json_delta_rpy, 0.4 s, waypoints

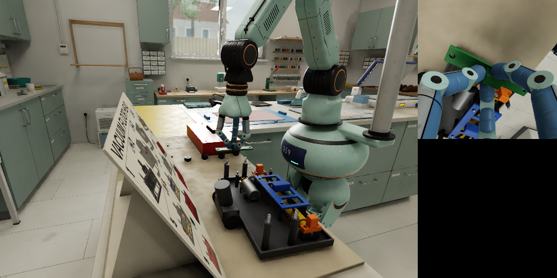R 427 139 123, 0 -2 -100, -100 5 0, 10, tips 0 -11 145, 13 7 146, -12 7 146. Base. Camera 690 705 353, -30 -90 -33, -95 31 2

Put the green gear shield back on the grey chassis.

{"arm": {"position": {"x": -33.7, "y": 75.6, "z": 0.7}, "rotation": {"roll": -0.3, "pitch": 0.3, "yaw": -2.0}, "grip": 0.00, "thumb": {"thumb_x": 0.0, "thumb_y": 8.3, "thumb_z": -4.1}, "index": {"index_x": -14.0, "index_y": -5.0, "index_z": -8.0}, "middle": {"middle_x": 14.0, "middle_y": -5.0, "middle_z": -8.0}}}
